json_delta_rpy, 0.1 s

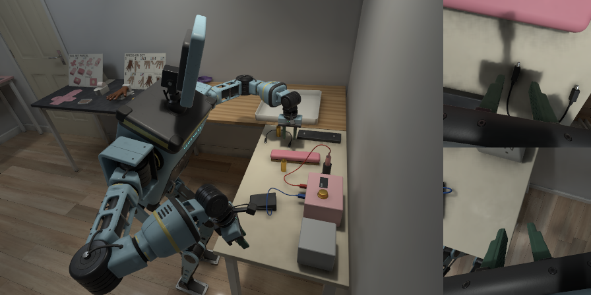R 454 -298 938, 30 18 -94, 49 -87 0, 32. L 486 404 860, 0 0 -100, -100 -3 0, 39. Base. Camera 643 -763 1649, -35 74 -58, 93 35 -11

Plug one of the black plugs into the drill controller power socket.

{"right": {"position": {"x": -0.2, "y": -2.8, "z": 0.3}, "rotation": {"roll": 0.4, "pitch": -0.3, "yaw": 0.3}}, "left": {"position": {"x": 0.0, "y": 0.5, "z": -2.0}, "grip": 0.33}}
